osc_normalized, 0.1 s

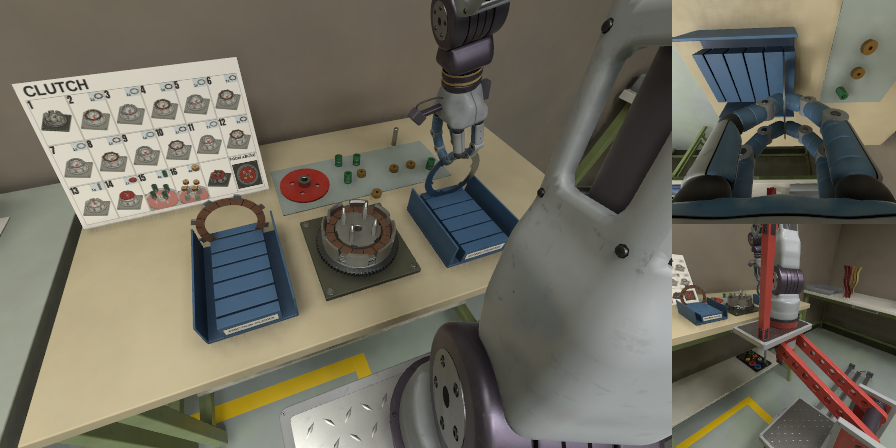R 675 -219 1020, -1 -25 -97, 100 -1 -1, 0, tips 19 -5 145, 18 6 146, -18 6 145, -18 -5 145. Base. Head -19 49. Camera 288 165 1373, 62 -21 -76, -32 -95 0

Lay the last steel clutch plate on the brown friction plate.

[0.001, 0.020, 0.098, 0.016, 0.085, -0.006, 1.00, 0.000, 0.000, 0.000, 0.000, 0.000, 0.000, 0.000, 0.000, 0.000, 0.000, 0.000, 0.000, 0.000, 0.000, 0.000, 0.000, 0.000]
